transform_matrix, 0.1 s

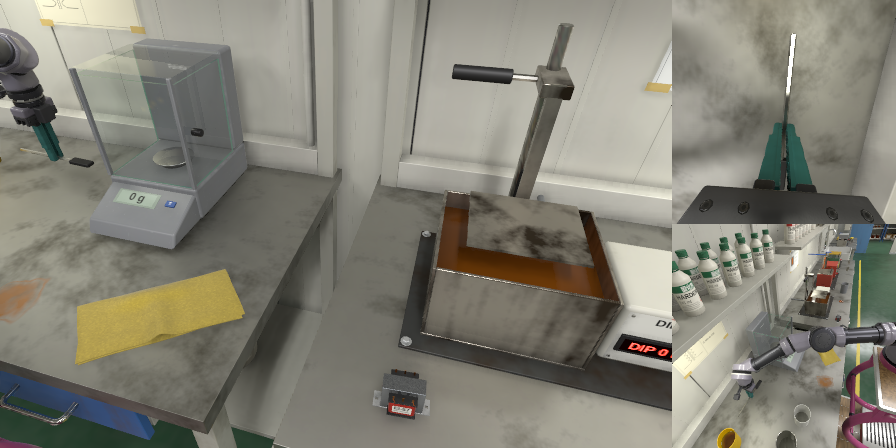R 940 287 47, 4 2 -100, 100 -6 4, 6. Camera 219 -650 556, 76 22 -61, 28 -96 0
matrix: 0.064 0.997 0.044 0.940 0.998 -0.065 0.022 0.287 0.025 0.043 -0.999 0.047; gripper: 0.006

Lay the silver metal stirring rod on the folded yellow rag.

matrix: 0.064 0.997 0.044 0.933 0.998 -0.065 0.022 0.283 0.025 0.043 -0.999 0.050; gripper: 0.000
